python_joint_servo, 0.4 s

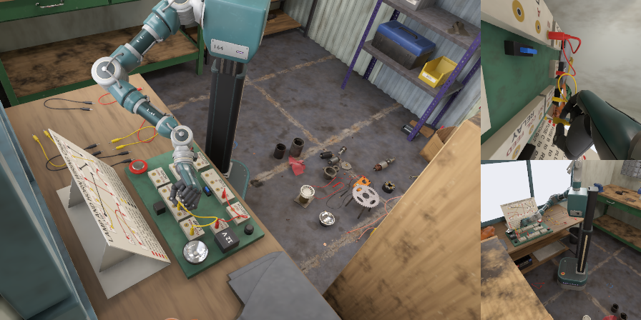R joints 57 32 -89 98 -10 -47 19, 625 -1 862, 78 -29 -56, 38 92 6, 1, tips 17 35 106, 19 56 108, 7 45 63, -10 43 56, -22 42 51. Torso joints 720. Base. Camera 1211 182 1791, -67 -3 -74, -19 97 14
arm.servo_j([0.990, 0.556, -1.559, 1.702, -0.166, -0.817, 0.338])
arm.gripper.move(0.001)
arm.move_thumb(0.017, 0.035, 0.106)
arm.move_index(0.019, 0.056, 0.108)
arm.move_middle(0.007, 0.045, 0.063)
arm.move_ring(-0.010, 0.043, 0.056)
arm.move_little(-0.022, 0.042, 0.051)
torso.move(0.720)
base.move(0.000, 0.000, 0.000)

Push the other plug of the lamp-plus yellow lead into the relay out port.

arm.servo_j([0.967, 0.544, -1.555, 1.690, -0.213, -0.818, 0.353])
arm.gripper.move(0.000)
arm.move_thumb(0.018, 0.041, 0.103)
arm.move_index(0.020, 0.049, 0.104)
